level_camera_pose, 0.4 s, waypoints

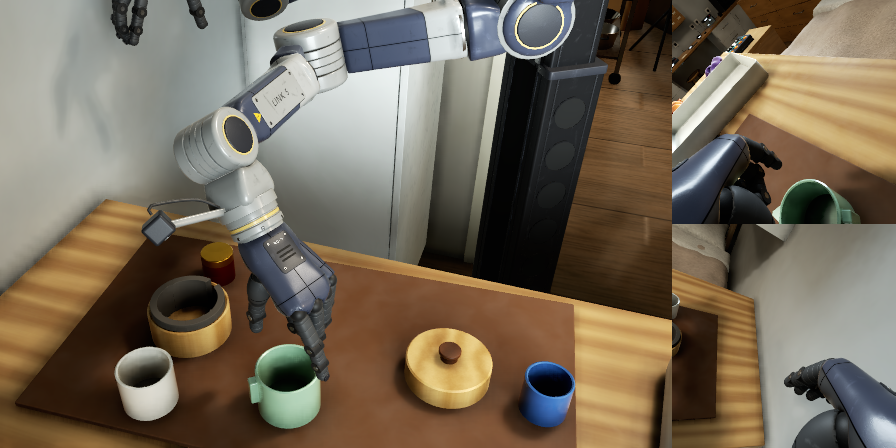R -248 366 985, 0 100 -7, -74 -5 -67, 96, tips 15 -12 123, 21 106 124, 4 106 125, -13 107 122, -28 104 102. L -51 567 540, 0 100 0, -74 0 67, 63, tips 15 7 124, 16 -100 125, 6 -44 75, -10 -40 66, -21 -39 60. Camera 676, 0 59 81, 100 0 0
R438592496500600493426495433096t500500500i500500500m500500500r500500500l500500500 L487642385500600500426500567063t500500500i500500500m500500500r500500500l500500500

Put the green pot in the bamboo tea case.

L487650385500600500427500568063t500501500
